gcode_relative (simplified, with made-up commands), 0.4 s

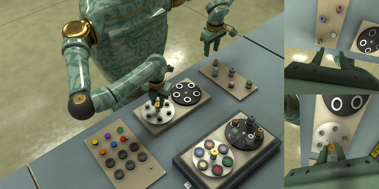R 368 -90 931, -1 -1 -100, 89 46 -1, 26. L 316 261 985, -1 0 -100, 0 -100 0, 47. Camera 936 -494 1764, -58 34 -74, 58 81 -8

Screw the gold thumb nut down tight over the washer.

T1 G91 G1 X0.8 Y0.0 Z0.0 A0.0 B-0.2 C-11.4 S21.5
T2 G91 G1 X-0.1 Y0.1 Z0.0
